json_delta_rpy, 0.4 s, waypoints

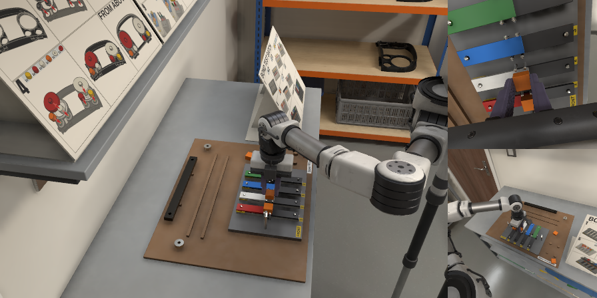R 642 81 70, 0 0 -100, -100 0 0, 24. Base. Camera 573 1006 915, 17 -78 -60, -98 -20 -2

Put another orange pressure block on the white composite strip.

{"arm": {"position": {"x": -0.8, "y": 0.1, "z": -9.3}, "grip": 0.14}, "base": {"forward": 0.0, "left": -0.1, "turn_left": 0.0}}
